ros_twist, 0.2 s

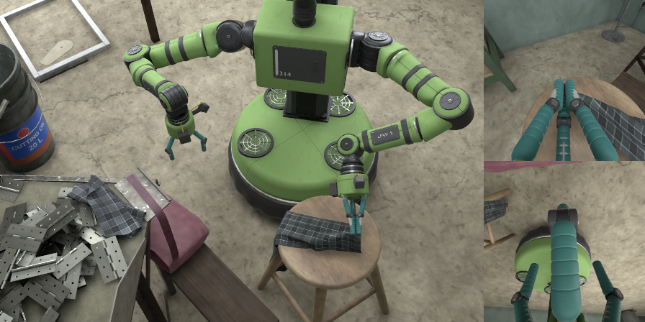R 353 -310 514, 0 0 -100, 0 -100 0, 102. L 565 229 556, 91 20 -37, 37 -81 47, 4. Camera 1305 186 1872, -56 -19 -81, -23 97 -7

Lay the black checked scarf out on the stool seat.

right_twist: {linear: {x: 0.000, y: 0.000, z: 0.000}, angular: {x: 0.00, y: 0.00, z: 0.00}}
right_gripper: {position: 0.102}
left_twist: {linear: {x: 0.003, y: 0.095, z: -0.111}, angular: {x: 0.00, y: 0.00, z: 0.00}}
left_gripper: {position: 0.006}
